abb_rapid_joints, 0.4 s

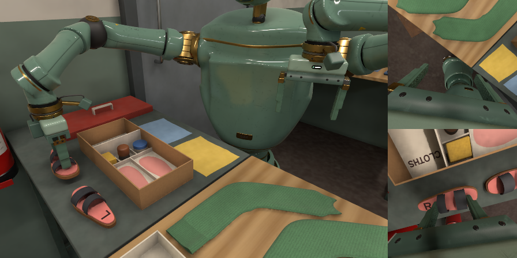R joints -51 127 55 80 134 -91 -103, 593 -398 54, 0 0 -100, 48 88 0, 63. L joints 136 46 -91 133 -97 111 -129, 370 161 183, 0 0 -100, 0 -100 0, 110. Torso joints 181. Base. Camera 954 105 414, -82 -32 -47, -36 93 0
T_ROB_R: MoveAbsJ [-51.2,127.5,55.1,79.9,133.7,-91.0,-102.8], vmax, fine, tool0;
T_ROB_R: g_MoveTo 62.9;
T_ROB_L: MoveAbsJ [135.8,46.3,-91.3,132.8,-97.3,110.8,-129.3], vmax, fine, tool0;
T_ROB_L: g_MoveTo 110.0;
Set_torso [180.7];
Set_base [0.0,0.0,0.0];

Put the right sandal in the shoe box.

T_ROB_R: MoveAbsJ [-45.7,128.2,54.5,79.1,138.9,-97.4,-101.0], vmax, fine, tool0;
T_ROB_R: g_MoveTo 57.5;
